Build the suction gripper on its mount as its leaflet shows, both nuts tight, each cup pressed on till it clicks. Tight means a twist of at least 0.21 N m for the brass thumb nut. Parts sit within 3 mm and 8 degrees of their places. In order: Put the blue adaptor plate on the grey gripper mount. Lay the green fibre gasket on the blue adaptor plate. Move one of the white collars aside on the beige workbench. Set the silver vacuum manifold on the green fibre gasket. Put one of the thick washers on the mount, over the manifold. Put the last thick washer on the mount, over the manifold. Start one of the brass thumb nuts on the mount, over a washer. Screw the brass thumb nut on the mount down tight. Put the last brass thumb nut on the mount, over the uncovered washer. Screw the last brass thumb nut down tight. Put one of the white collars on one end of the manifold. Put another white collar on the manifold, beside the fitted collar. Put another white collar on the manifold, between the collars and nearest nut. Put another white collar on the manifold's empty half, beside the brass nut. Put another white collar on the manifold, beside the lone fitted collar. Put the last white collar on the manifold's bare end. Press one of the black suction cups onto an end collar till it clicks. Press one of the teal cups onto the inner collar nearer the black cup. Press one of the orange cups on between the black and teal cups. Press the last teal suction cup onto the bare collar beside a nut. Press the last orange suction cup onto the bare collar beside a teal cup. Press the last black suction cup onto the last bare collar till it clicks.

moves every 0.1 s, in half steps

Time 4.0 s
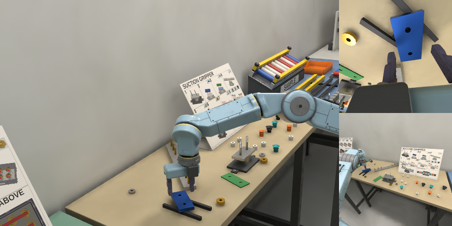C520 R510666526500600500403500474059e590601532

R501532502
R500530497
R500528497
R499524498500500500493
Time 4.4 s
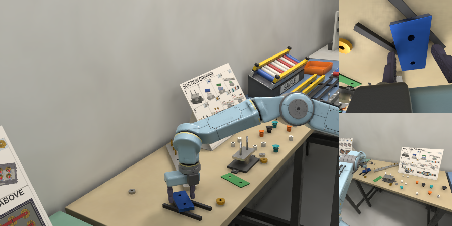C520 R510673526500600500403500474059e590603532

R496514498
R495504497
R496500498
hold
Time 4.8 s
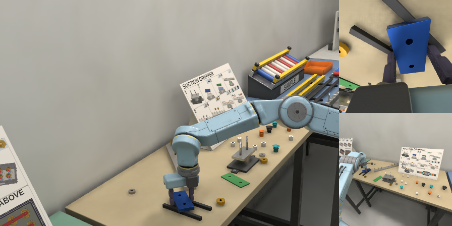C520 R510675526500600500403500474052e589605532

hold
R500500500500500500460
R500500500500500500460
R500500500500500500460
R500500500500500500490
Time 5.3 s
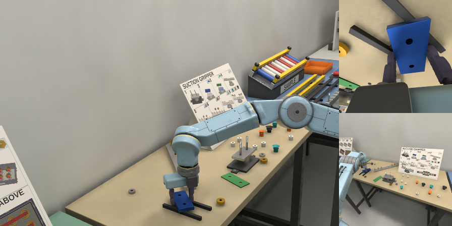C520 R509675526500600500403500474050e589605532

R500500500500500500490
R500500500500500500490
hold
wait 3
R501482502
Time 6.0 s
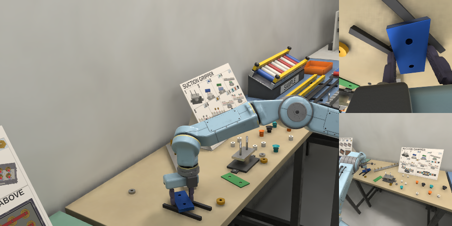C520 R509675526500600500403500474049e589606532

R503464503500502500500
R513446515500506503500
R530442532500512500500
R551448554500522500500
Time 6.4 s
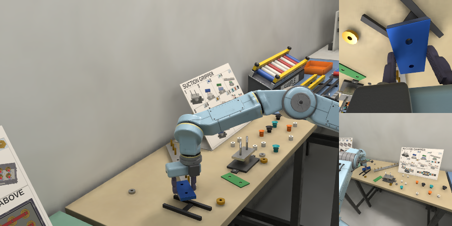C520 R513664529500600500402500479049e592597534

R564464567500528500500
R570472571500530500500
R572474573500530500500
R572474573500530500500
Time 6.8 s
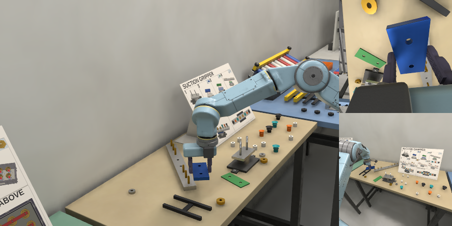C520 R526659543500600500400500498049e605580545

R572474573500530500500
R573470575500532500500
R571470576499532498500
R570472574499530498500
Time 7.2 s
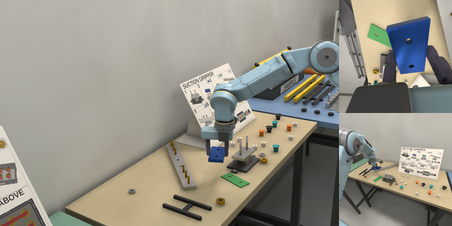C520 R544652561500600500403500525049e618568552

R569474573500528500500
R570474574500530500500
R570476574500530500500
R565478568500528500500
